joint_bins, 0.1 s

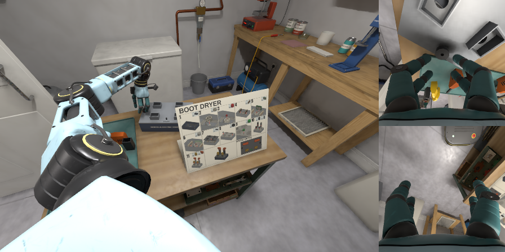R joints -11 131 25 119 -49 79 129, 382 -259 314, 0 0 -100, 0 100 0, 112, tips 19 -66 131, 19 66 131, -19 66 131, -19 -66 131. L joints 35 78 -34 65 -107 100 -121, 358 631 114, -26 6 -96, -22 -98 0, 39, tips 19 27 131, 19 -27 131, -19 -27 131, -19 27 131. Torso joints 705. Base. Head 42 48. Camera 111 54 603, 49 45 -75, 67 -74 0

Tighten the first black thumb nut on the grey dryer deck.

128 128 128 128 128 128 128 255 128 128 128 128 128 128 128 128 128 128 128 128 130 126 129 124 129 130 141 88 128 128 128 128 128 128 128 128 128 128 128 128 128 128 128 128 128 128
